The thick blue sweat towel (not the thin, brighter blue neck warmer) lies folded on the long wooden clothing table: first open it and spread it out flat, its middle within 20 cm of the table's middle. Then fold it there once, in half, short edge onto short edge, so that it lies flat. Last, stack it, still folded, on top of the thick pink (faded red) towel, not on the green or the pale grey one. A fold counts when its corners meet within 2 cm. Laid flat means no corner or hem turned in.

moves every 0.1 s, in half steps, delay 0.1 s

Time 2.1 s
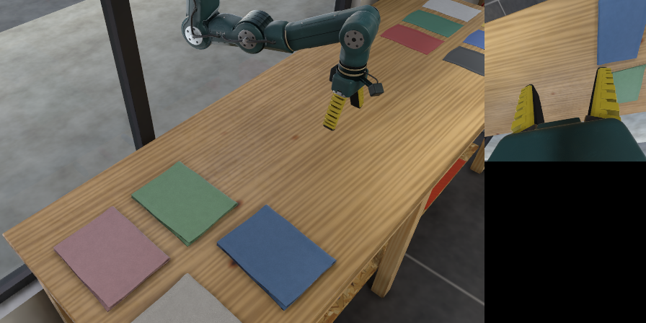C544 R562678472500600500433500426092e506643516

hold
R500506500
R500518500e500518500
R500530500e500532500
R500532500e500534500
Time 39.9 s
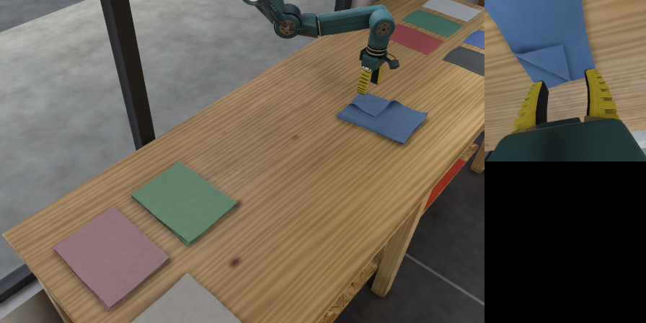C544 R606727575500600499433500425067e534676594

R505512497501486502497
R510526494501470502494
R511530491502464499500
R513528490502462499496
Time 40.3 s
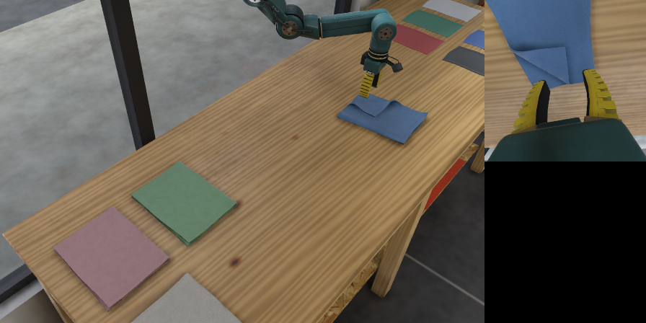C544 R607730574499600500442499418062e535676594

R513528490500462500500
R514528492500464500497
R511530491500464500500
R514528492501464497496
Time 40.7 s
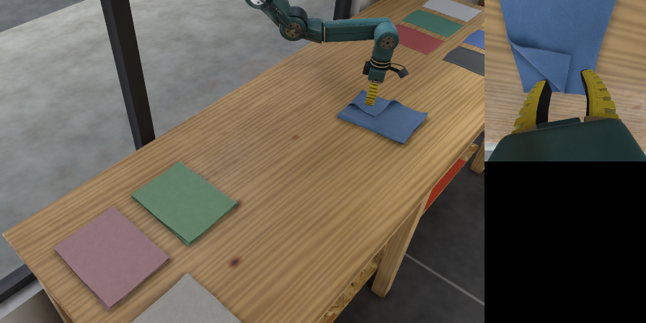C544 R610737572499600500471500404056e539678594

R512528493502464499500
R511528491500464500497
R511528491499466498500
R508532493500470500500
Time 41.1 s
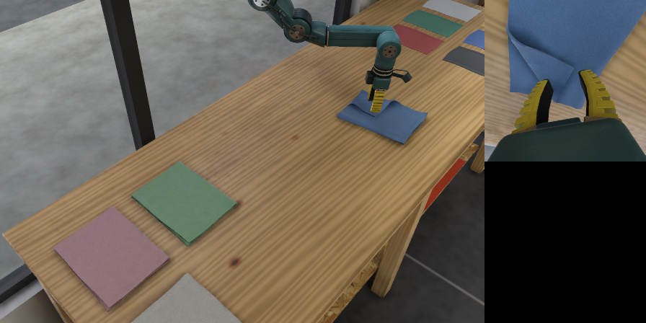C544 R613743570499600501498501400051e542679593

R507536496500482500500
R504536500499496498487
R499524505
R497508511500500500481
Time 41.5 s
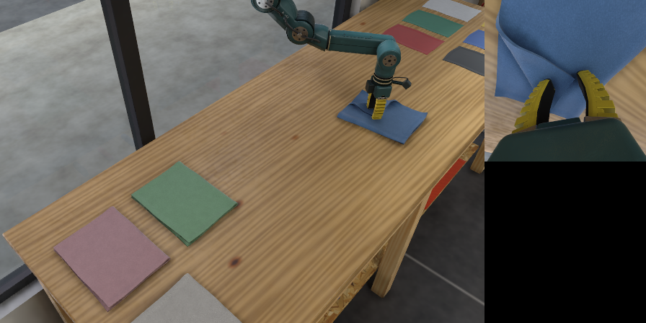C544 R614751570499600501509501400040e545680593

R499502514
R498502515500500500490
R498502515500500500490
R499502514500500500490
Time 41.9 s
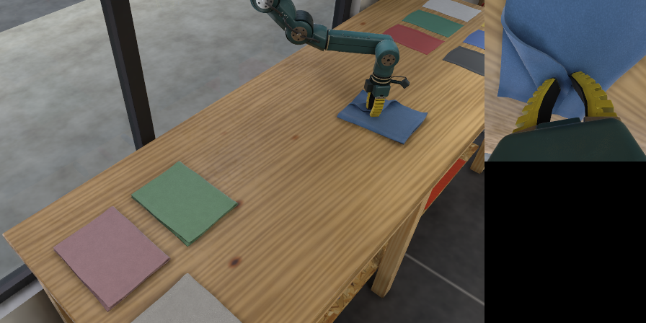C544 R613751573499600500509501400021e544681593

R499502514502500499491
R498502513502500499493
R500500507500500500495
R500492504
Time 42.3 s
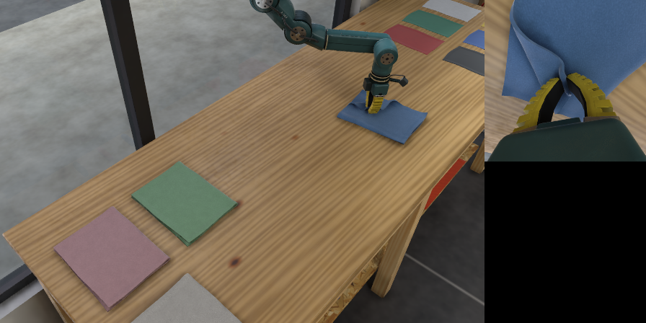C544 R613752575499600501509501400006e542681594

R499476514
R497462530
R498466543
R496480551
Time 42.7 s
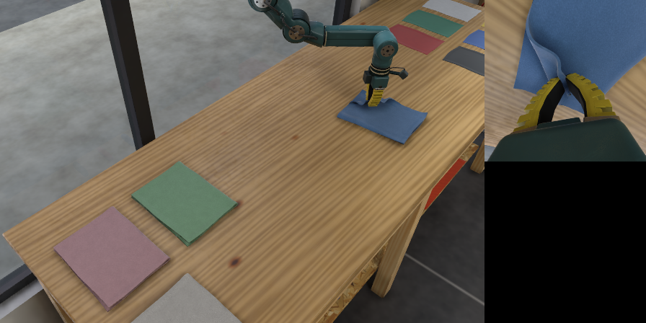C544 R613746580500600501509501400004e541680594

R493494555
R494506557
R495522550
R496532540500500500517
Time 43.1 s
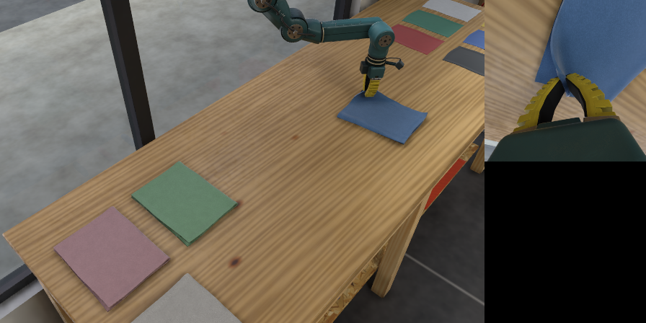C544 R612745592499600500509500400004e538680595

R499522522
R500504507502500499535
R500494500
R500492500500500500522
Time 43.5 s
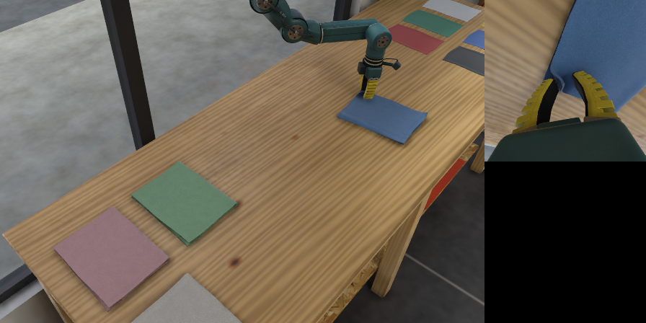C544 R611749596499600500509500400036e538681596

R502486499500500500500
R499478498
R495454496500504500500
R491432493500510500507
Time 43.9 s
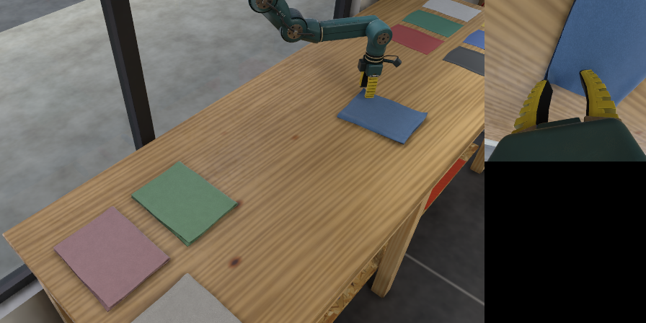C544 R611745596499600501509501400053e537680595

R488438488501520502500
R483458487501530502506
R482466485498534501500
R479464484498534501506
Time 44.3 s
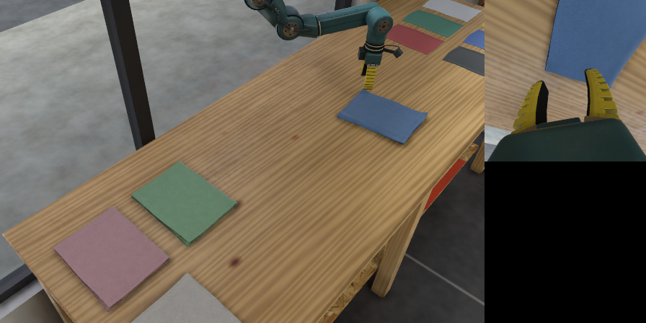C544 R608732594500600501491501400067e534677595

R481464483501534502500
R479464484501534502506
R479464484498534501500
R479466484498534501506
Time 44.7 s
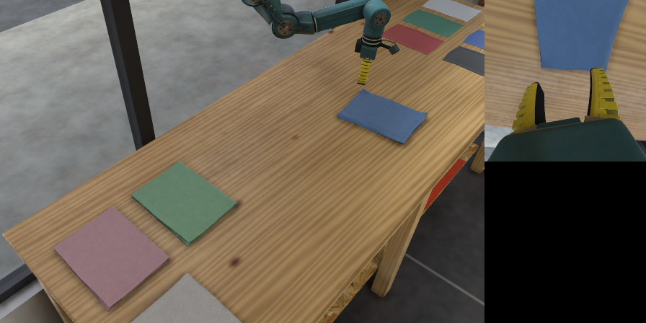C544 R604724590500600501466501406080e530676594

R481466483499534503500
R481464483501534502506
R481464483500534500500
R479466484498532501500
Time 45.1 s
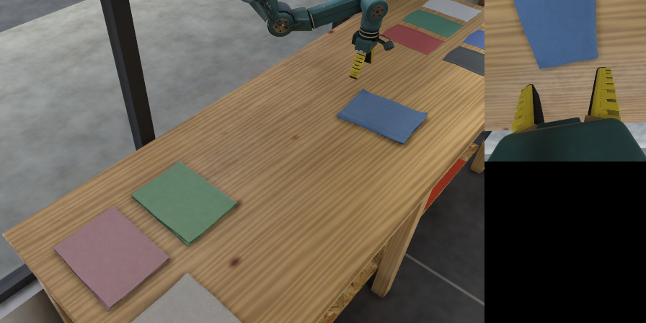C544 R599716586500600501442501418092e527674594

R488480491499520503500
Re495476499
R500500500500500500500
hold
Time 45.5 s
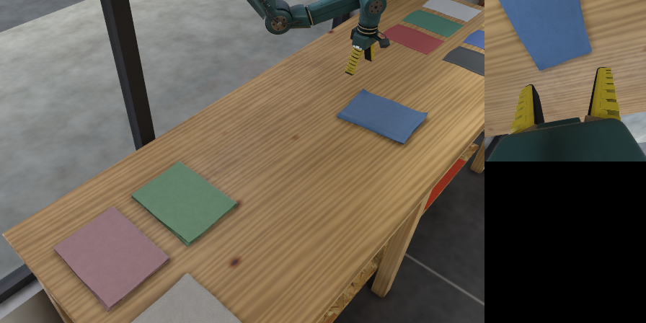C544 R597713585499600501433500426092e525672594

hold
R494524490499514498494e487496501
R487546478501530497487
R481556472502538496500e473512505
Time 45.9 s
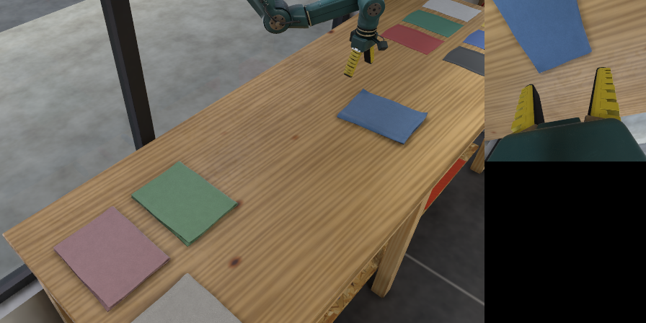C544 R596716583500600501427500431088e524671594

R485554474501538495490
R483554475501536495500
R485552474501536495493
R484554472500536496500
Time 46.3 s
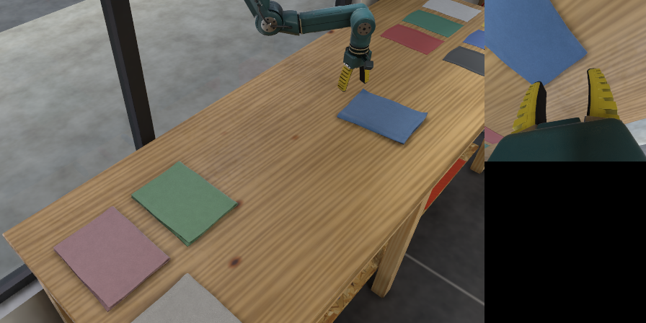C544 R593728577504600502411504455071e518673595

R485554474500536496492
R485554474500536496500
R485552474500536496493
R486552476501534495500
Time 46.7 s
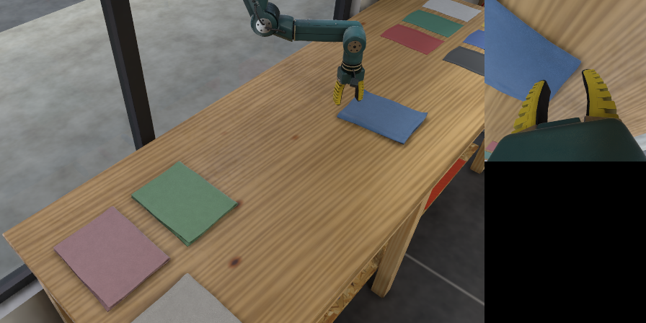C544 R589740572507600501402507481058e515675597

R486552480500530496500
R490548487498518497500
R497540495499506498486
R506522499
